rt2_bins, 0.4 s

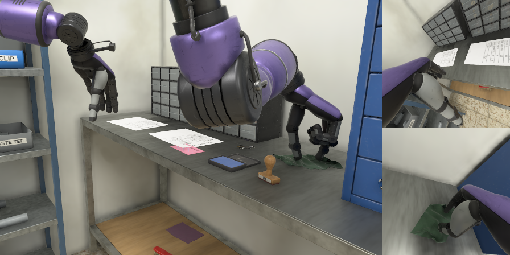R 624 -790 915, 0 2 -100, 15 -99 -2, 25, tips 26 46 218, 28 119 220, 10 76 130, -17 71 115, -38 68 104. L 764 -24 1010, 0 0 -100, -100 0 0, 168, tips 26 19 216, 37 -182 218, 7 -183 219, -22 -184 213, -49 -181 180. Camera -349 -502 1207, 97 11 -22, 11 -99 1

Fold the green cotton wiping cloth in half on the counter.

0 128 128 124 128 128 128 217 128 128 128 128 128 128 128 128 128 128 128 128 128 128 128 128 128 128 128 128 128 0 128 128 128 128 128 128 128 128 128 128 128 128 128 128 128
